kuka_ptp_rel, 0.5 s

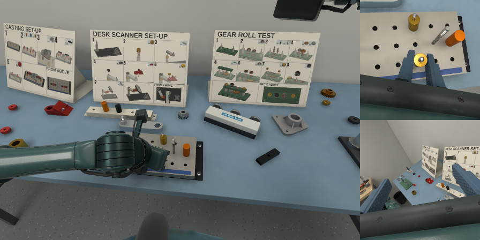R joints 75 45 -22 141 -113 72 57, 370 -86 473, 71 70 -7, 68 -70 -22, 110. L joints 69 33 -88 124 -144 74 65, 429 14 64, 54 -31 -78, -50 -87 0, 21. Torso joints 395. Base. Camera 112 -10 480, 73 -9 -67, -12 -99 0

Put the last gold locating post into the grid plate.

R: PTP_REL {A1 -0.12, A2 0.05, A3 0.03, A4 -0.05, A5 0.02, A6 -0.09, A7 -0.09}
L: PTP_REL {A1 -1.47, A2 -0.12, A3 -0.65, A4 -0.26, A5 -2.53, A6 -0.56, A7 1.08}
L: GRIP(0.0)
